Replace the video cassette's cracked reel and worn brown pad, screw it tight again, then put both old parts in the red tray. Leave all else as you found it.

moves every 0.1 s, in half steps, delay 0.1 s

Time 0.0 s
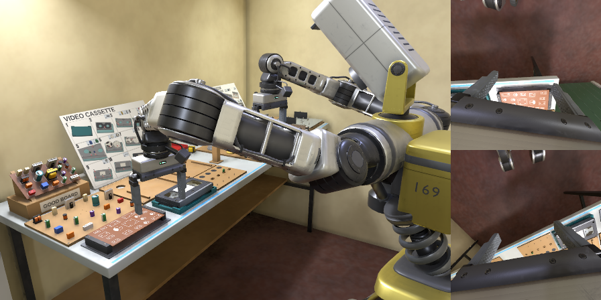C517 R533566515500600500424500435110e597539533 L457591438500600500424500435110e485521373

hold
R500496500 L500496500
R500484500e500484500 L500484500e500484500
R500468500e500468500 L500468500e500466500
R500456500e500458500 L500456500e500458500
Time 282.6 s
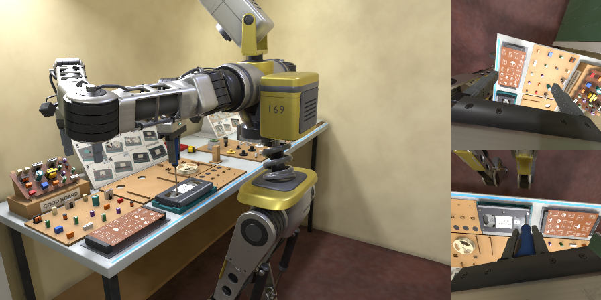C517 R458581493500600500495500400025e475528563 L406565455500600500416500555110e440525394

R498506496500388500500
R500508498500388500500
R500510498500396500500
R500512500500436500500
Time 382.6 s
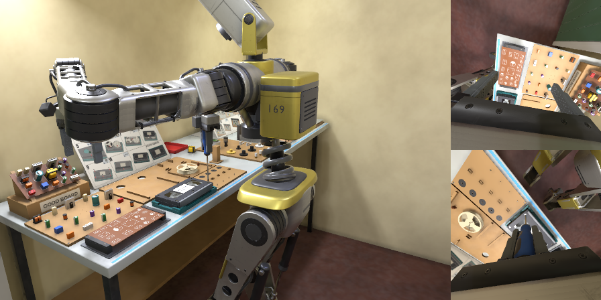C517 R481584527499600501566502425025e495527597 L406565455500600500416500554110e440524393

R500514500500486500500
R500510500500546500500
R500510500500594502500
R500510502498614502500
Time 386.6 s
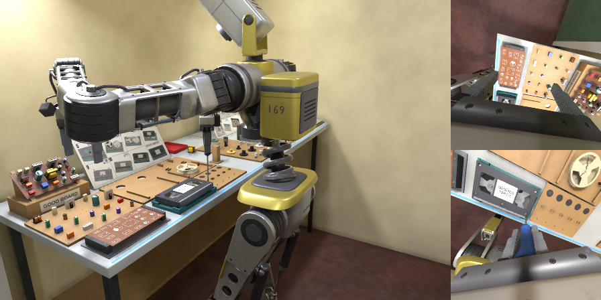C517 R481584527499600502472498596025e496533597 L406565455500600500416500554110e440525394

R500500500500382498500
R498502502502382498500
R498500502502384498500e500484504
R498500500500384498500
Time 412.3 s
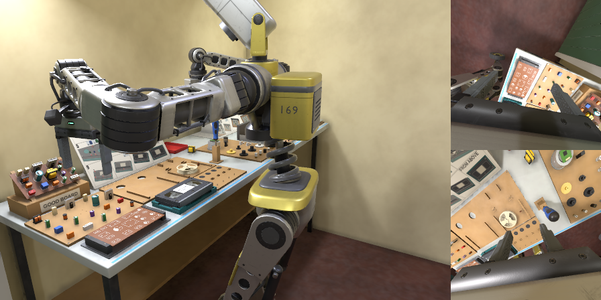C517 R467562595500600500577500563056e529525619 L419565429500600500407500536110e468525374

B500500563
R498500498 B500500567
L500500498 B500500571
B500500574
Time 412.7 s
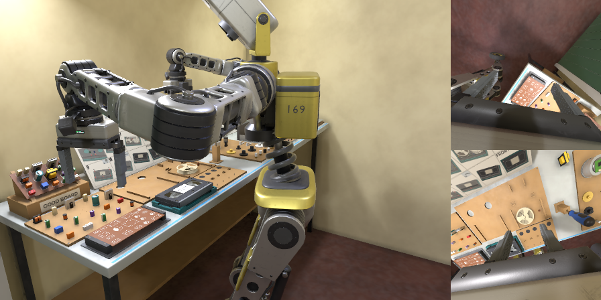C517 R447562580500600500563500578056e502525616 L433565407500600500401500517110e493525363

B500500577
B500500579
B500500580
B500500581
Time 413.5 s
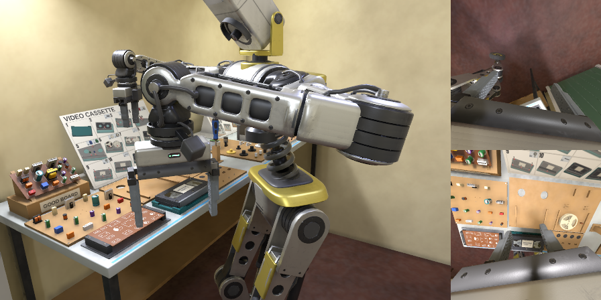C517 R415562532500600501521499598056e451525591 L481565372500600500404500471110e550525359

B500500579
B500500577
B500500575
B500500572
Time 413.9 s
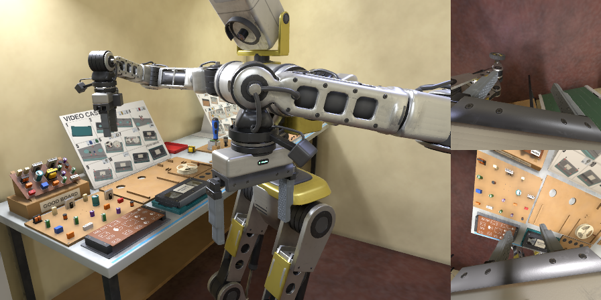C517 R407562498500600501494499600056e424525562 L515565362500600500416500446110e588525370

B500500568
L498500500 B500500564
B500500560
R500500502 B500500555
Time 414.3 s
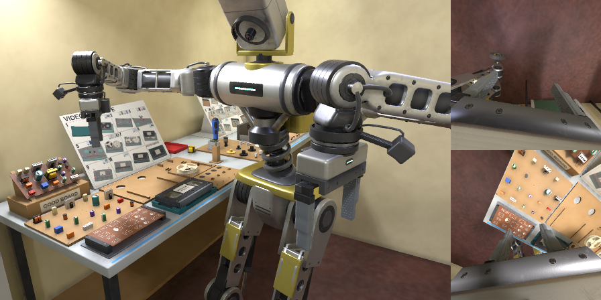C517 R408562472500600501473499596056e411525539 L541565361500600500429500429110e611525384

B500500549
B500500544
B500500538
B500500532
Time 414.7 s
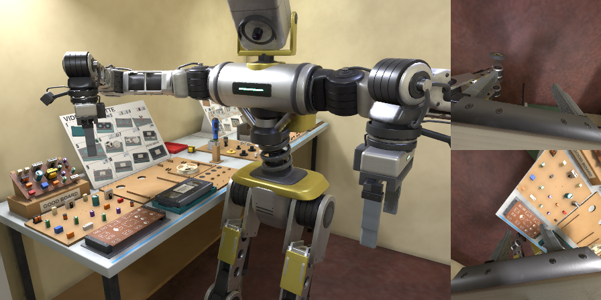C517 R412562454500600500459499591056e405525522 L560565364500600500441500420110e625525396

L498500500 B500500526
B500500520
R500500502 B500500513
L498500500 B500500507
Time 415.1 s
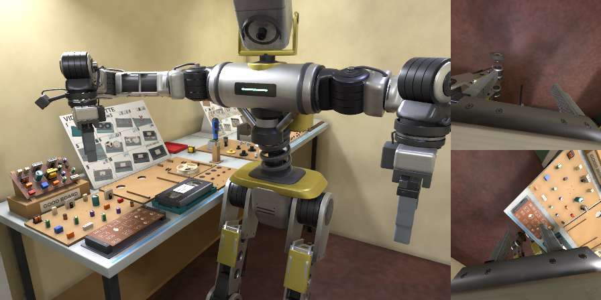C517 R415562445500600500452499588056e403525514 L569565367500600500447500415110e630525402

R498500502 B495500502
B483500500
B468500500
B455500500
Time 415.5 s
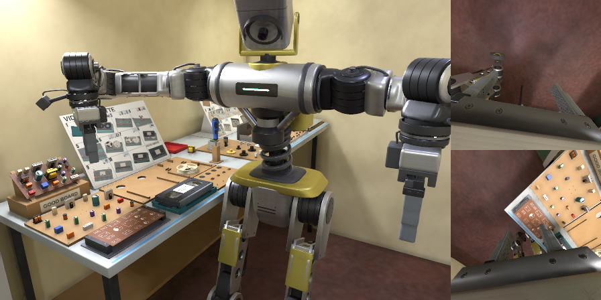C517 R417562449500600501452499588056e407525520 L571566370500600501447501415110e634525408

B448500500
B448500500
B455500500
B467500500
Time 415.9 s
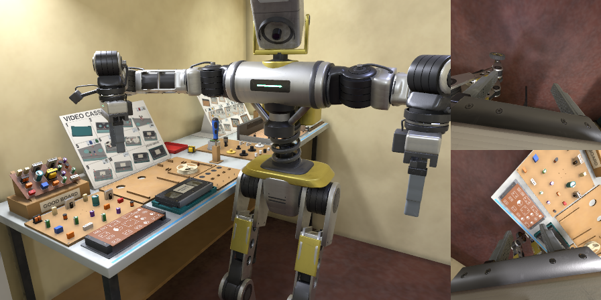C517 R429561468500600500452500588056e419525539 L584565390500600500447500415110e646525427

B482500500
R498502496 B496500497
B502500488
B502500475
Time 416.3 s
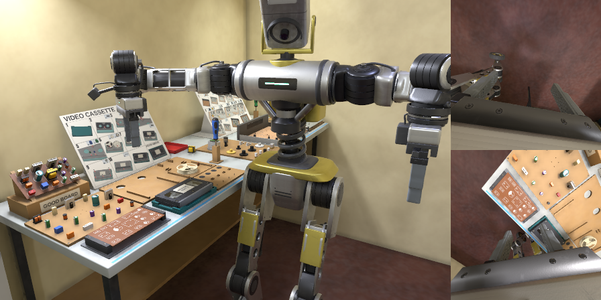C517 R432562475500600500453500588056e421525544 L586565396500600500447500415110e647525430

R500500504 B500500462
L500498502 B499500451
L498500500 B499500442
B500500435
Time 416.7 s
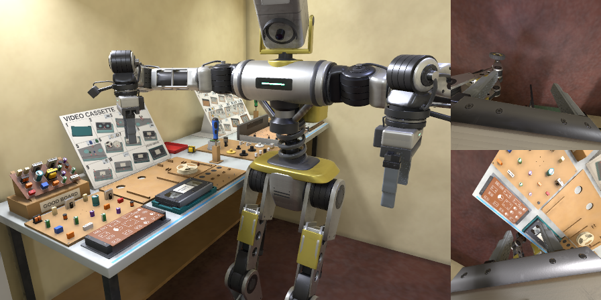C517 R428562490500600500464500593056e427525563 L570565392500600500436500423110e633525416

R500500502500502500500 L498500500 B500500430
B500500427
B500500427
B500500429
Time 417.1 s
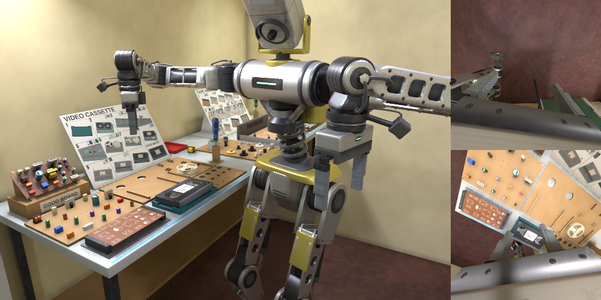C517 R425562518500600500486500599056e440525589 L542565390500600501421500439110e608525400

B500500434
B500500441
B500500450
B500500461
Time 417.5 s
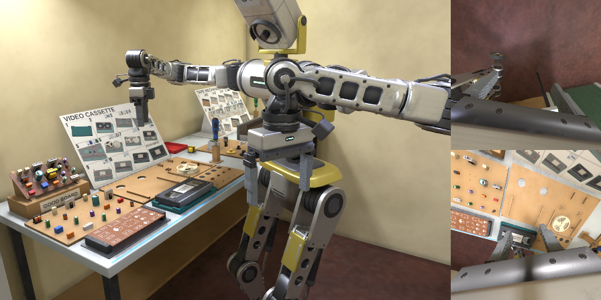C517 R427562542500600500506500600056e455525608 L517565394500600500410500455110e585525391

R498500498 L502500500 B500500473
B500500486
R500500498500498500500 L502500498
L502500498
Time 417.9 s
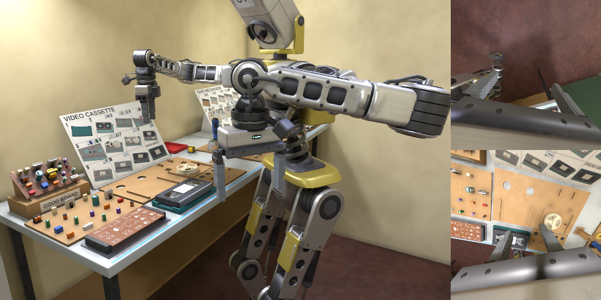C517 R429562550500600500513500599056e460525613 L508565397500600500408500462110e579525389

hold
hold
hold
R509508509500492500503
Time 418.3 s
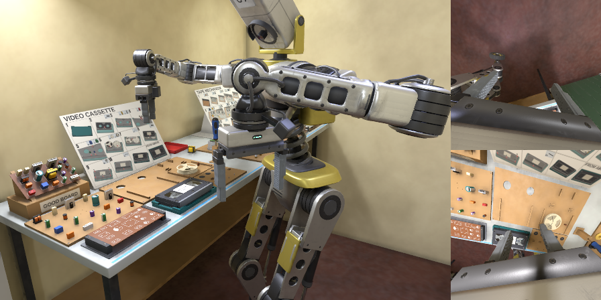C517 R429562550500600500512500599056e460525613 L509565396500600500408500462110e579525389

R518518520500482500496
R528528534500472500500
R535536543500464500496
R544546552500456500500
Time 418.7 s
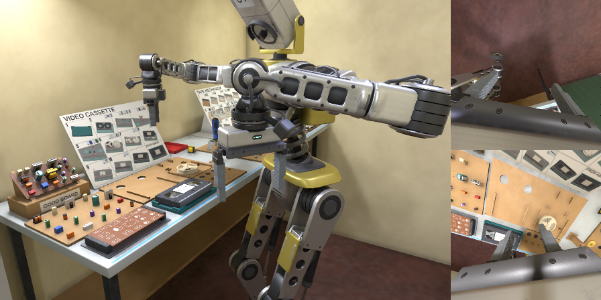C517 R435568557500600500492500600048e467526620 L509565396500600500408500462110e579525389

R549552558500450500497
R553554561500446500500
R555554561500446500497
R555552559500450498500
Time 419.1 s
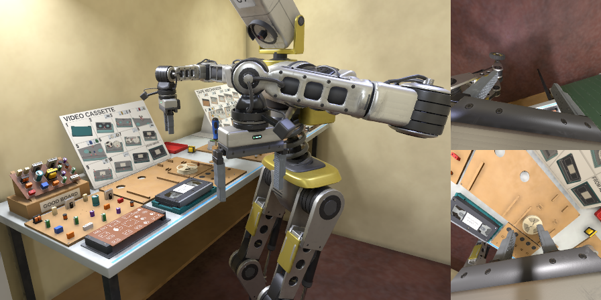C517 R446580570499600500453499588042e485524631 L509565396500600500408500462110e579525389

R552550557500454498496
R550554556500454500500
R550562554500454500497e572480517
R547564548500460500500e559482511
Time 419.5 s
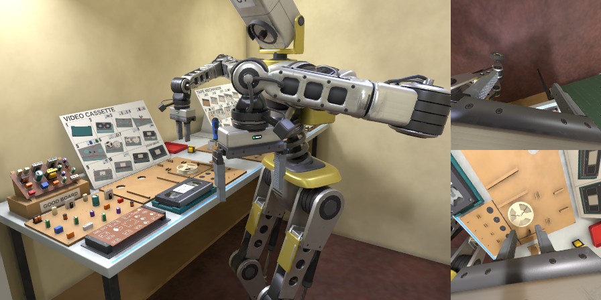C517 R458592583500600500425500566035e502519637 L509565396500600500408500462110e579525389

R538562539500466500500
R529554530500480500500
R520546521500494500497
R513536512
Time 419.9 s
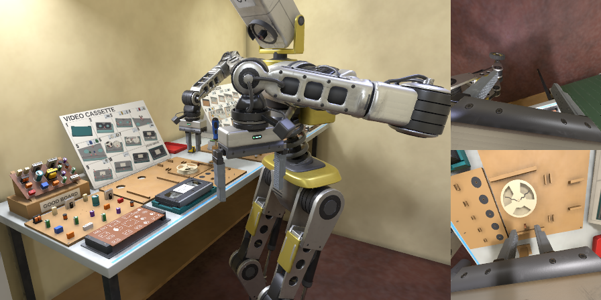C517 R465605590500600500415500553032e507516637 L509565396500600500408500462110e579525389

R509528507
R504514502
R502504500
hold
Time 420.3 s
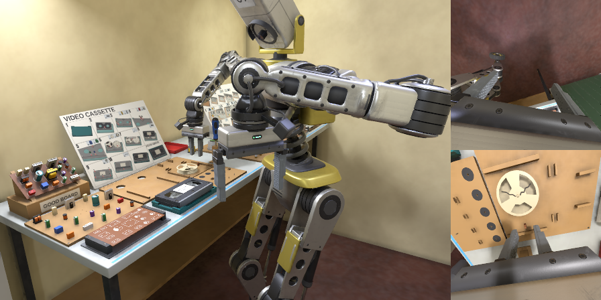C517 R466609590500600500416500554032e506516637 L509565396500600500408500462110e579525389

hold
R504516502
R507534505
R509542505
R508540503
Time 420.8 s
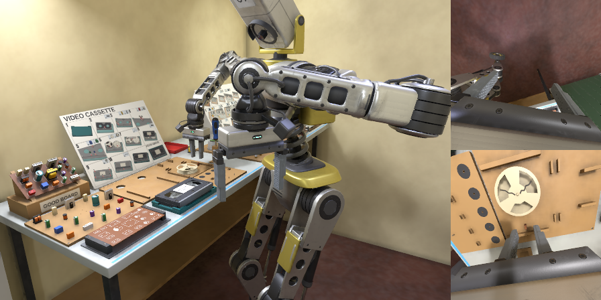C517 R467613591500600500416500554032e503517637 L509565396500600500408500462110e579525389

R506532503
R502524502
R500514502
hold
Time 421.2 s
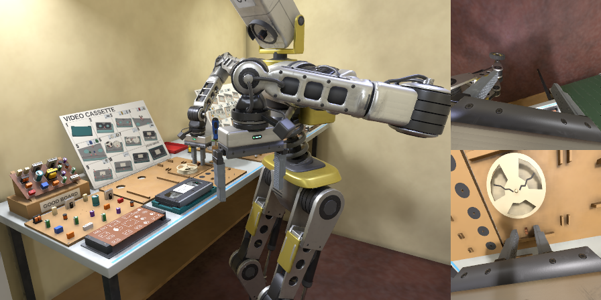C517 R468620592500600500416500554032e500518636 L509565396500600500408500462110e579525389

hold
R500498500500500500468
hold
hold
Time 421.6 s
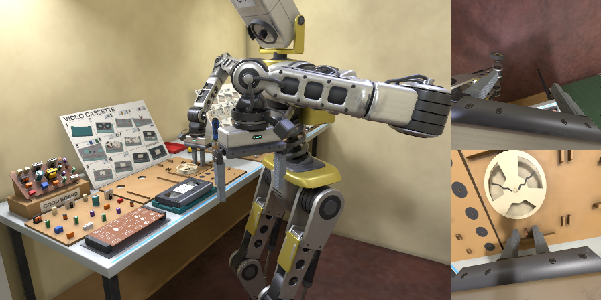C517 R468620592500600500416500554004e500518636 L509565396500600500408500462110e579525389

hold
hold
hold
R498484500
R498462500
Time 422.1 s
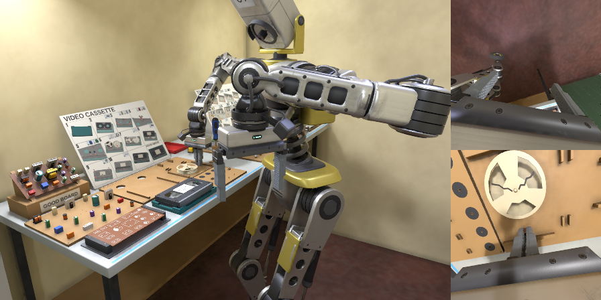C517 R468619592500600500416500554004e501518636 L509565396500600500408500462110e579525389

R500438500e546484506
R500424504500506500500
R494436519500524500500
R487456537498546498500
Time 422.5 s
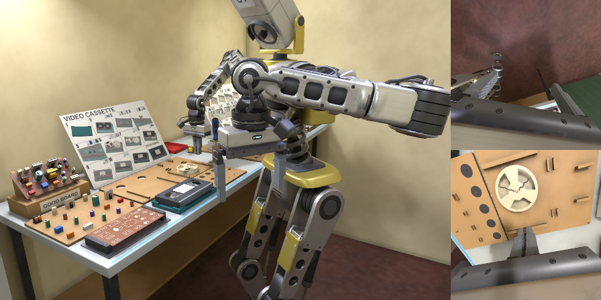C517 R467604594499600500420499560004e512513637 L509565396500600500408500462110e579525389

R481478558498570498500
R475494572500586500500e530498500
R474500577502590500500e522504501
R474500579502590500500e514504500
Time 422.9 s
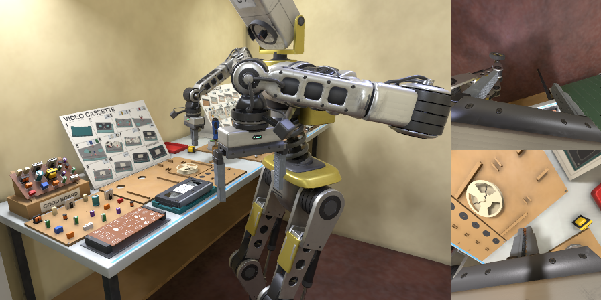C517 R462602608500600500469501595004e519512637 L509565396500600500408500462110e579525389

R475500575500590500500e510504501
R473500571500590500500e498504500
R473504573502590500500e494506501
R473506575502590500500e490514503
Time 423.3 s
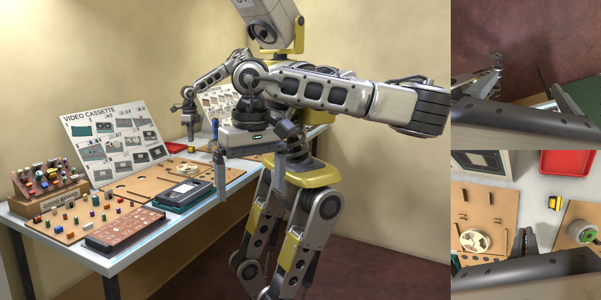C517 R456602625500600500538500592004e519514637 L509565396500600500408500462110e579525389

R472504579500590500500
R470504581500590500500
R468504577502592500500
R471506573502592500500e470514500
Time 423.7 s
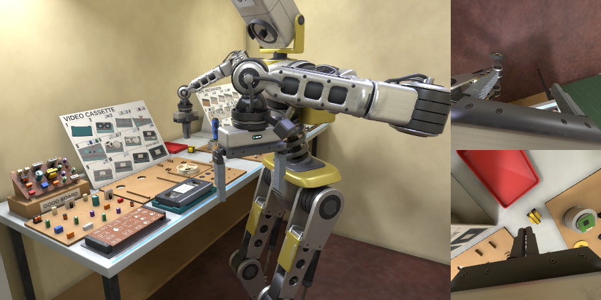C517 R450603640500600499585500553004e516515638 L509565396500600500408500462110e579525389

R472508567500590500500e466518500
R468510561500588500500e462514497
R465508558502584500500e454516496
R467506556502578500500e452516494
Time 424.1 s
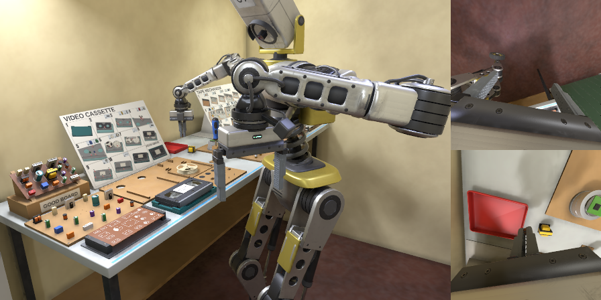C517 R443605657500600499598500479004e505519637 L509565396500600500408500462110e579525389

R476504545502560500500e460514495
R484502530500538500500
R492500515500518500500
hold
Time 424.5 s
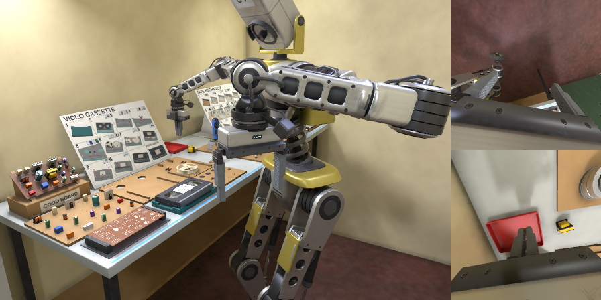C517 R439605664500600499586500449004e499522636 L509565396500600500408500462110e579525389

hold
R500500500500500500500
R500502500
R502516498
R502532496500498500500
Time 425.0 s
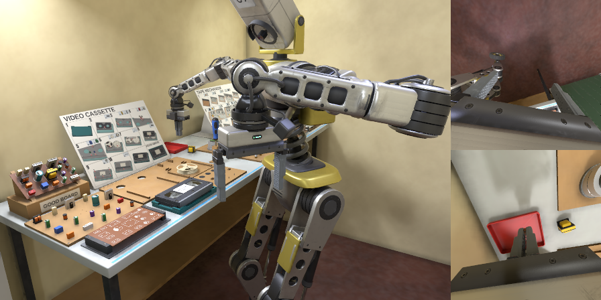C517 R439607664500600500586500448004e498522636 L509565396500600500408500462110e579525389

R505546495
R505552495502498500500
R504542498502498500500
R502530498
